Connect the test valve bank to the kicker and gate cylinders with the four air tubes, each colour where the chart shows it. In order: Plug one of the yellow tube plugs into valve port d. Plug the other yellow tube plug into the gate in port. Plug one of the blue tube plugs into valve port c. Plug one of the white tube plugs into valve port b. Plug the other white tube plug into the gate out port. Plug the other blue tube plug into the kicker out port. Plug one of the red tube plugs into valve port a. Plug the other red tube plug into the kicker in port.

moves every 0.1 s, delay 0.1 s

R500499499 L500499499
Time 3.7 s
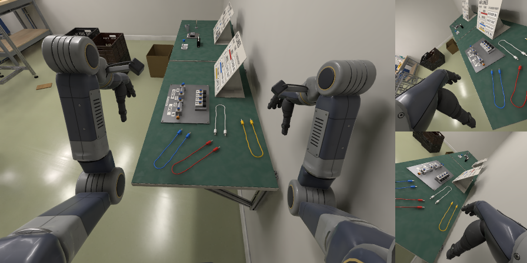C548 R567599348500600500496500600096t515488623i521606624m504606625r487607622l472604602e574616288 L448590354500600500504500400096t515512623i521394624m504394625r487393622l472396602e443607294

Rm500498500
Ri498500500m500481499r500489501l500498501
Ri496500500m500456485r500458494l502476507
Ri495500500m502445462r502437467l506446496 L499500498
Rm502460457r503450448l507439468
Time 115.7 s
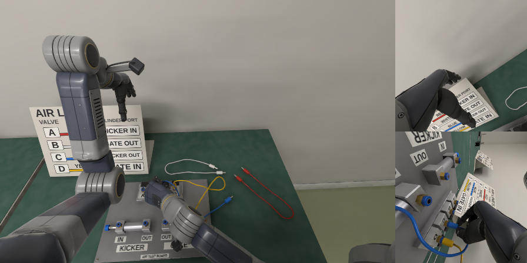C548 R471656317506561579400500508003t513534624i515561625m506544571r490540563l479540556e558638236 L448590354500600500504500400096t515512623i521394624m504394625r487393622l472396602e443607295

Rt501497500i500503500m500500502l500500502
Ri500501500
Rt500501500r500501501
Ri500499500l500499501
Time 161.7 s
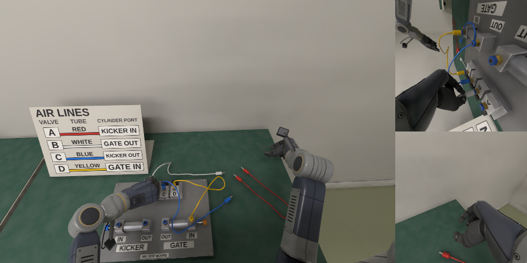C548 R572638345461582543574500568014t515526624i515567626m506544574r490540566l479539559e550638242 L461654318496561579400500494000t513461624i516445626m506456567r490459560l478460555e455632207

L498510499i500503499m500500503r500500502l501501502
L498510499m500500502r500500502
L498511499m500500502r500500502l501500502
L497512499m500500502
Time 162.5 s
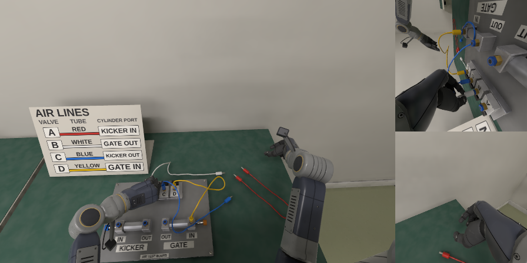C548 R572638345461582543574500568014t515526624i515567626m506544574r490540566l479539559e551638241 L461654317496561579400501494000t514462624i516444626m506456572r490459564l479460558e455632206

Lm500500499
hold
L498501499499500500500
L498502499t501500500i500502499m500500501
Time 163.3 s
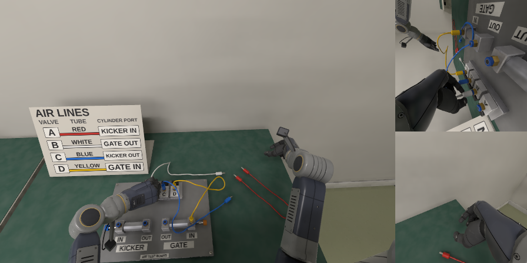C548 R572638345461582543574500568014t515526624i515567626m506544574r490540566l479539559e551638241 L461656317496562578400501494006t514468624i515438626m506456574r490459565l478461559e455632206

L499504498t501502501
Lt500500501i500499500
Lt500499500
hold
Li500501500
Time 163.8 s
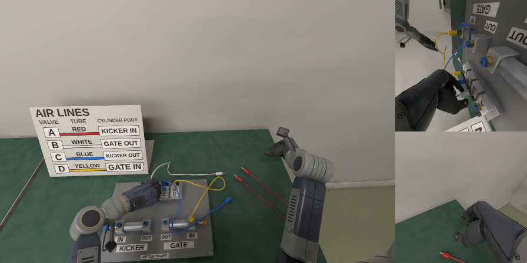C548 R572638345461582543574500568014t515526624i515567626m506544574r490540566l479539559e551638241 L460657317495562578400501494008t515469624i515437625m506456574r490459566l478460560e456632205

Lt500495500i500503500
Li500504500
Li500505500
Lt500495500i500499500
Lt500499499i500502499
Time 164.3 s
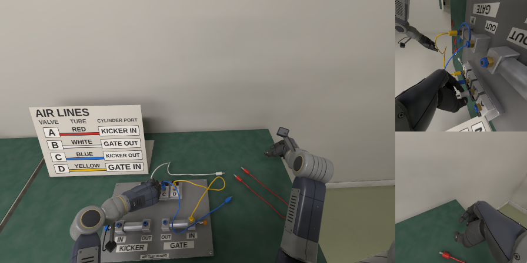C548 R572638345461582543574500568014t515526624i515567626m506544574r490540566l479539559e551638241 L460657317495562578400501494003t515465625i515438626m506456574r490459566l478460560e456632205

Lt500494498i501508498m500500499l500500499
Lt501489496i502514496m500500497r500500497l500500497
Lt501487496i503516495l501500497
Lm500500497r500500497
Lt501487495m500500497r500500497l501499498
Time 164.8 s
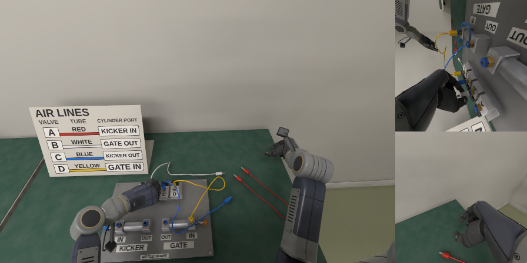C548 R572638345461582543574500568014t515526624i515567626m506544574r490540566l479539559e551638241 L461657317496562578400501494001t515464624i516440626m507456571r490459563l479460557e455632205

Lm500500497l501499498
L500499499m500500497r500500497l500500498
L500498499t501487496m500500497r500500497l500500498
L500497499
Lm500500497r500499497l500499498
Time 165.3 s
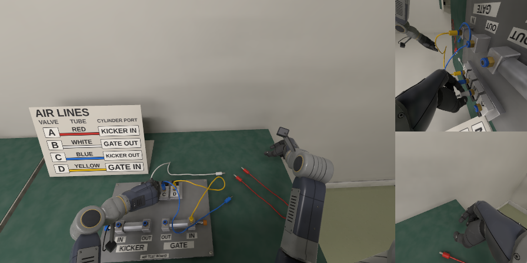C548 R572638345461582543574500568014t515526624i515567626m506544574r490540566l479539559e551638241 L461657317495562578400501494001t516464624i516440626m507456567r490459559l479460554e456632205

L500497499
Lm500500497l500499498
L500497499
Lm500499498r499499499
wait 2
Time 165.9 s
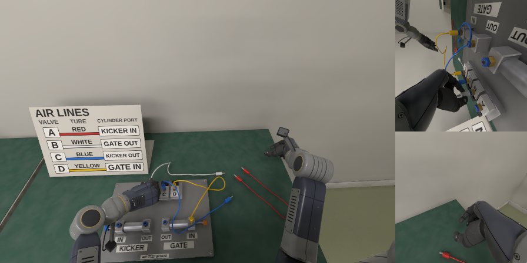C548 R572638345461582543574500568014t515526624i515567626m506544574r490540566l479539559e551638241 L461657317495562578400501494001t517464624i517440626m507455562r490458556l478458551e456632205

L499499498t500493498i501507498
L499500498t499500500i499500500m500501501r501500500
Lt500502500i500499500
L500499495t500503500i500498500
L501495488t500504500i500497500
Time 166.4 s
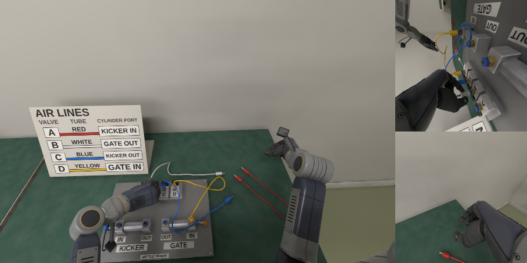C548 R572638345461582543574500568014t515526624i515567626m506544574r490540566l479539559e551638241 L461656316495562578400501494004t517466624i516438626m507456563r491458556l478458551e456632205

L501491482i500497500
L501488483499499499500t499504500i499498500m500501504r499500503l500501503
L501486487498498498500m500500506r499501503
L501484491497497497500t499502500m500500506r500502507l500502506
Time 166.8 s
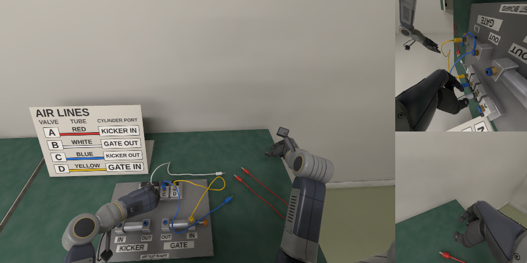C548 R572638345461582543574500568014t515526624i515567626m506544574r490540566l479539559e551638242 L461651310495563577400502492009t516470624i516435626m507456567r490458558l478459553e457629199

L500481493496496496500m500500506r500501505
L500479495496495495500m499500505r500500504l500500503
L500477496496495495500t499500500m499501503r500500502l501500502
L500474497496495496500m500500502r500500502
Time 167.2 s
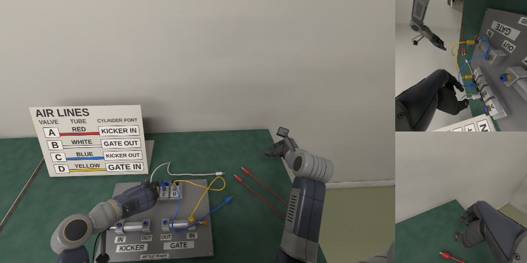C548 R572638345461582543574500568014t515526624i515567626m506544574r490540566l479539559e551638241 L461643308494568573401508485010t516471625i516435626m506457573r490459564l478460558e458629199

L500474497496496496500r500500502
L500484498498498497500l500500501
L500495499
hold
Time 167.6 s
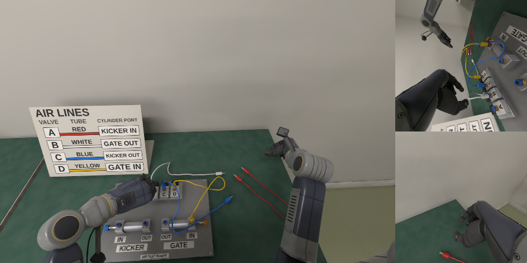C548 R572638345461582543574500568014t515526624i515567626m506544574r490540566l479539559e551638241 L461636307494571570403511481010t515471624i516435626m507457574r490459566l479461559e457630202

L500499499500500500500
hold
hold
L503498502498498498500t500502500i499498500
L506495505496495496500
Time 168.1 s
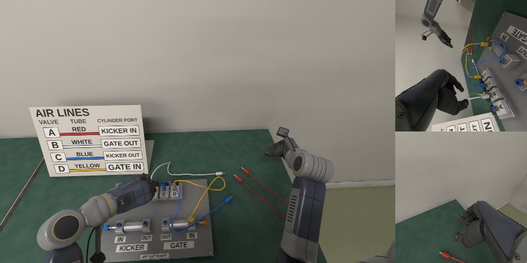C548 R572638345461582543574500568014t515526624i515567626m506544574r490540566l479539559e551638242 L461636307494572570403512480010t515471624i516435626m507457574r490459566l479461559e457631203

L509493509494493493500
L511492512493491491500
L512492512492490490500
L513492512492490490500
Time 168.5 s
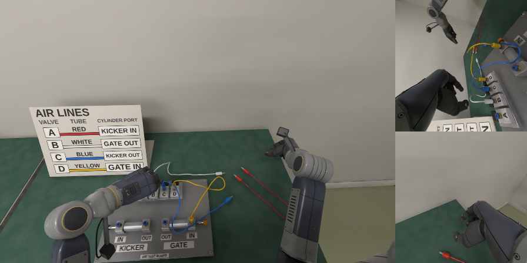C548 R572638345461582543574500568014t515526624i515567626m506544574r490540566l479539559e551638241 L465633312495579562407520467013t515473625i515433626m507456574r490459566l479461559e454634210

L514493513492490490500
L514494513492490490500
L514495513492491490500
L515496512492491490500
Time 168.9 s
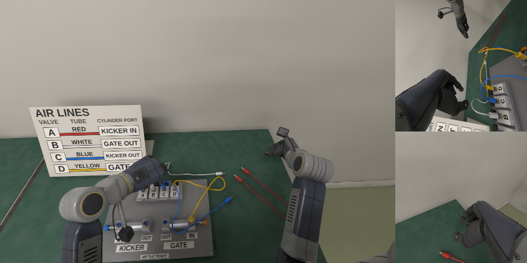C548 R572638345461582543574500568014t515526624i515567626m506544574r490540566l479539559e551638241 L472631317499586550417527451013t515473625i515433626m507456574r490459566l479461559e451637220

L515497512492490490500
L515497512492490490500
L516498512492490490500
L516498512492490490500
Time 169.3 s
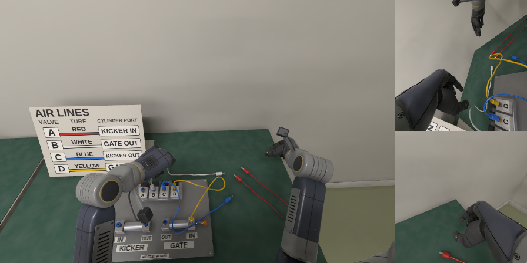C548 R572638345461582543574500568014t515526624i515567626m506544574r490540566l479539559e551638241 L479630323506592539430532436013t515473625i515433626m507456574r490459566l479461559e449638229

L517499513492490490500
L517500513492490490500
L518501514492491490500
L519501515492490490500
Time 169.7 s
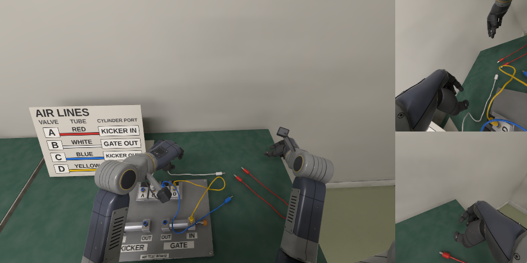C548 R572638345461582543574500568014t515526624i515567626m506544574r490540566l479539559e551638241 L487630328514595529445532423013t515473625i515433626m507456574r490459566l479461559e448638238

L521503515492490490500
L522504515492490490500
L522505515492490490500
L522506515492490490500
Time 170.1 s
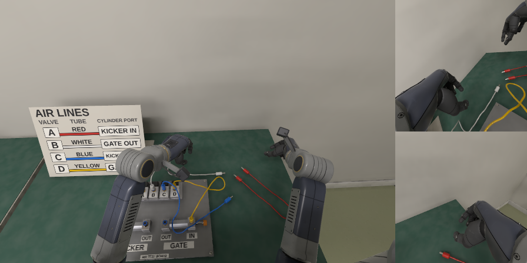C548 R572638345461582543574500568014t515526624i515567626m506544574r490540566l479539559e551638241 L496632335525595519462528412013t515473625i515433626m507456574r490459566l479461559e449637246

L522507515492490490500
L522508515492491490500
L521509513492491490500
L519510511492490490500
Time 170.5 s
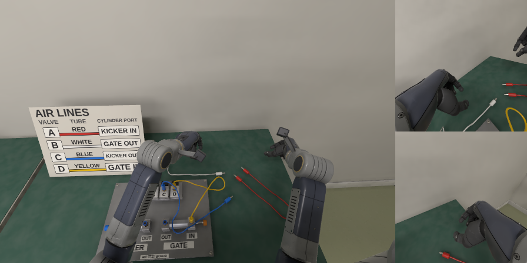C548 R572638345461582543574500568014t515526624i515567626m506544574r490540566l479539559e551638241 L507635342537592511479520404013t515473625i515433626m507456574r490459566l479461559e451635253

L518511509492490490500
L517512508492490490500
L515513506493490491500
L513514503493491491500
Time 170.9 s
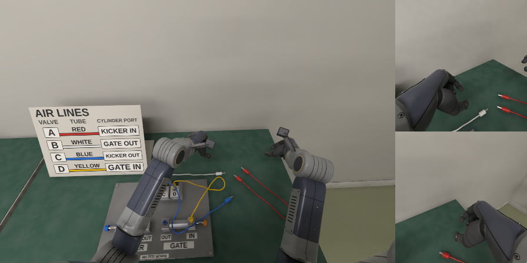C548 R572638345461582543574500568014t515526624i515567626m506544574r490540566l479539559e551638241 L515641346549587506496509400013t515473625i515433626m507456574r490459566l479461559e453634256

L513520498495493493500
L513527494497496496500
L511533490497497497500
L508536488497497497500
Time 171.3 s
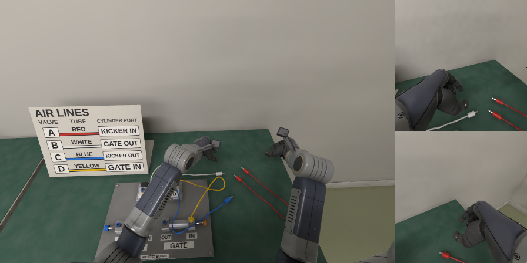C548 R572638345461582543574500568014t515526624i515567626m506544574r490540566l479539559e551638241 L521651345556583505506502400013t515473625i515433626m507456574r490459566l479461559e454635253

L506533488498497497500
L502528490
L500521492
L500514494
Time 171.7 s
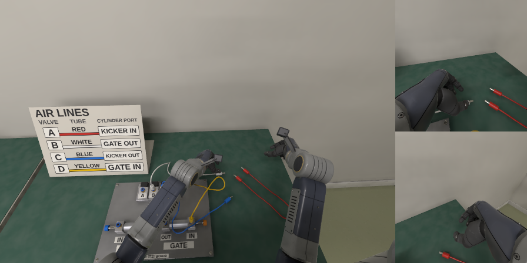C548 R572638345461582543574500568014t515526624i515567626m506544574r490540566l479539559e551638241 L523664341558581504509499400013t515473625i515433626m507456574r490459566l479461559e452637247

L500506497
L500501499
hold
hold
hold
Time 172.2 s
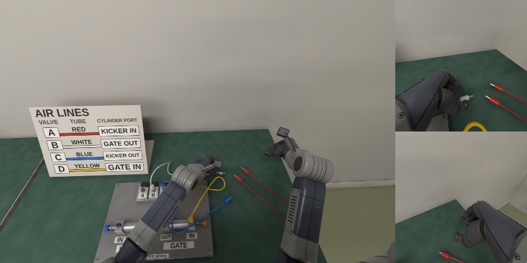C548 R572638345461582543574500568014t515526624i515567626m506544574r490540566l479539559e551638241 L524667340558581504509499400013t515473625i515433626m507456574r490459566l479461559e452637247

hold
hold
L499498499
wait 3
L500501499
L501503500
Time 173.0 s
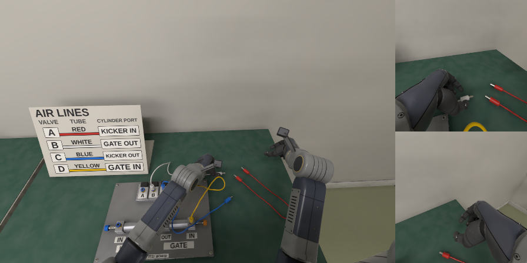C548 R572638345461582543574500568014t515526624i515567626m506544574r490540566l479539559e551638241 L523667340558581504509499400013t515473625i515433626m507456574r490459566l479461559e452637247

L501504500
L501505499
L500505499
L499505499
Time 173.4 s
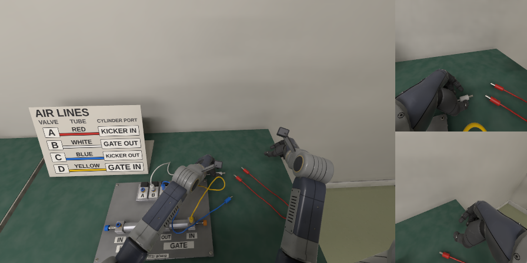C548 R572638345461582543574500568014t515526624i515567626m506544574r490540566l479539559e551638241 L524669340558581504509499400013t515473625i515433626m507456574r490459566l479461559e452637247

L499505499
L499505499
L500504499
L500502499
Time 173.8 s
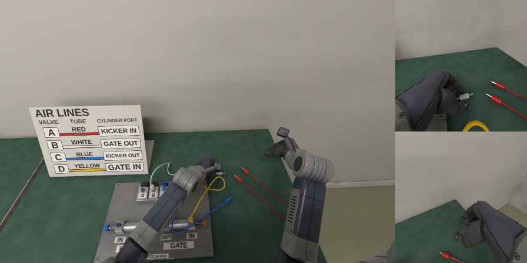C548 R572638345461582543574500568014t515526624i515567626m506544574r490540566l479539559e551638241 L524672340558581504509499400013t515473625i515433626m507456574r490459566l479461559e452637246

L500501499
L499501499
L499501499
L499501499
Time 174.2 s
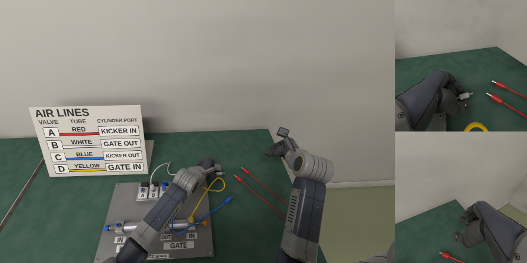C548 R572638345461582543574500568014t515526624i515567626m506544574r490540566l479539559e551638241 L524672340558581504509499400013t515473625i515433626m507456574r490459566l479461559e452637246

L499501499
hold
L499501499i500500499
L499502499
hold
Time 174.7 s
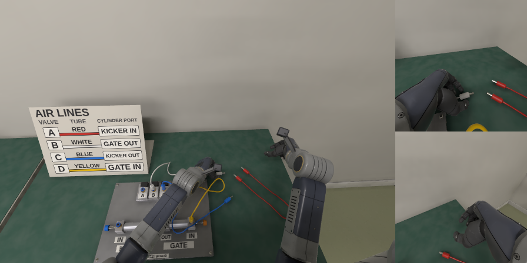C548 R572638345461582543574500568014t515526624i515567626m506544574r490540566l479539559e551638241 L524673341558581504509499400013t516473624i515434625m507456574r490459566l479461559e452637246

L500499499
hold
hold
hold
Lt499500500
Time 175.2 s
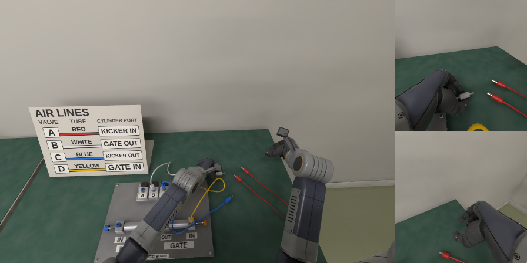C548 R572638345461582543574500568014t515526624i515567626m506544574r490540566l479539559e551638241 L524673340558581504509499400013t515473624i515434625m507456574r490459566l479461559e452637246

hold
hold
Lt500495500i500503501
hold
Lt500495500i500504500
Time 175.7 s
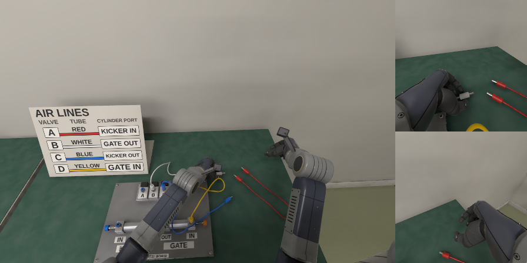C548 R572638345461582543574500568014t515526624i515567626m506544574r490540566l479539559e551638241 L524673341558581504509499400009t515470625i515435626m507457574r490459566l479461559e452637246

Lt500495500i501507500
Lt500495500
Lt500495500i501506500
Lt499498499i500503499
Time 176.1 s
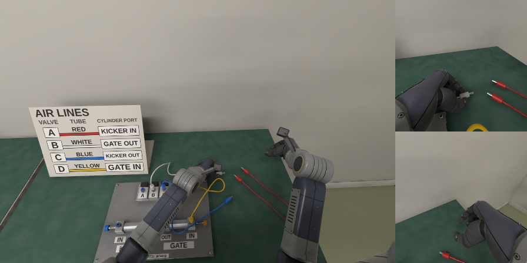C548 R572638345461582543574500568014t515526624i515567626m506544574r490540566l479539559e551638241 L524673341558581504509499400002t516466625i516440626m507457574r490459566l479461559e452637246

Lt500494498i501507498m500500498r500500499l500500499
Li501508497m500500497r500500497l500500497
L499501499t500492498m500500497
Li501508498m500500497r500500497
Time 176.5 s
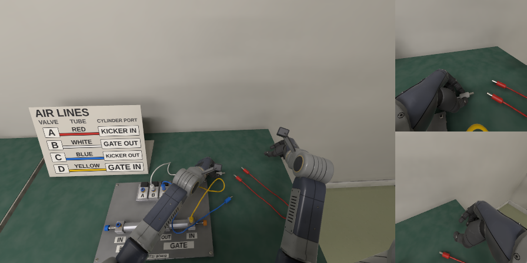C548 R572638345461582543574500568014t515526624i515567626m506544574r490540566l479539559e551638241 L524673341558581504509499400002t515466625i516442626m507456572r490459563l478461557e452637246

Lm500500497r500500497l501499498
L500501499m500500497l501499498
Li501508497m500500497r500500497l501499498
Lm500500497l500500498
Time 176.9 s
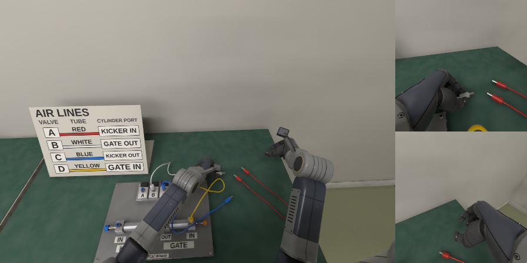C548 R572638345461582543574500568014t515526624i515567626m506544574r490540566l479539559e551638241 L524673341558581504509499400001t515466625i516442626m507456568r490459560l479460554e452637247

Lm500500497r500499498
hold
Lm500499498r500499499l500499499
L500500499
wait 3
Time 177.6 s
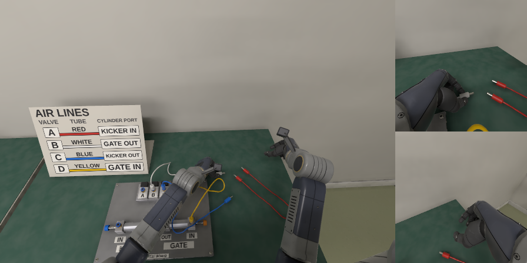C548 R572638345461582543574500568014t515526624i515567626m506544574r490540566l479539559e551638241 L524673341558581504509499400002t515465625i516442626m507455564r490458558l478459552e452637247

L499498499
L499496499i501507498m500501501
L499489499t501493498i501506498
L499482500l500500501
L498473501503502502500m500500501r500500501
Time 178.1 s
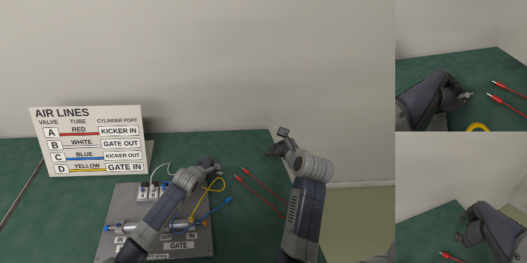C548 R572638345461582543574500568014t515526624i515567626m506544574r490540566l479539559e551638241 L524670340558581504509499400002t515465625i516442626m507456565r490458558l478459552e452637247

L497467503505505505500t501494498
L493464507506507507500l501501501
L489465510508507509500
L486467511509508509500
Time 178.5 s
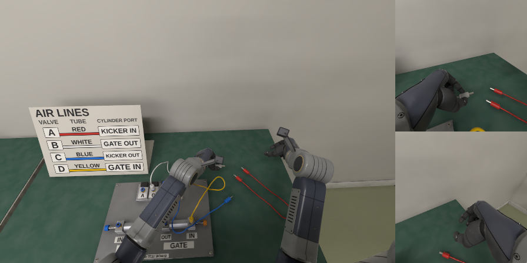C548 R572638345461582543574500568014t515526624i515567626m506544574r490540566l479539559e551638241 L521656343552585507501507400002t515466624i516442626m507456566r490458559l479459554e453636251

L484470508508508509500
L482473502508508510500
L482477496509509510500
L480480493510509510500
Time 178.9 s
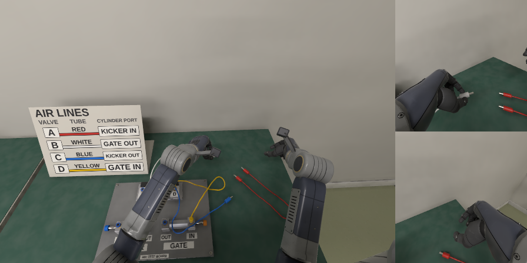C548 R572638345461582543574500568014t515526624i515567626m506544574r490540566l479539559e551638241 L514644346540591513487519403002t515466624i516442626m507456566r490458559l479460554e452635253

L477481492510509511500i501506499m500500501
L474481491509509511500
L473481490509509511500
L472483489510510511500
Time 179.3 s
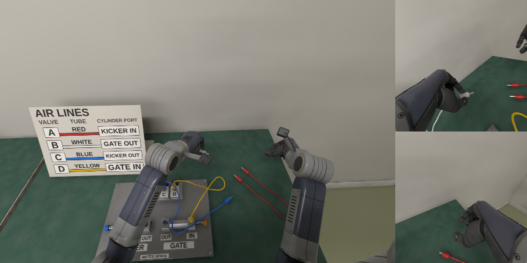C548 R572638345461582543574500568014t515526624i515567626m506544574r490540566l479539559e551638241 L503635343527594522470530409002t515465624i516441626m507456567r490458559l479460554e449636249

L472485488510510511500
L474487487509509510500
L475489487509509510500
L477491487509509511500
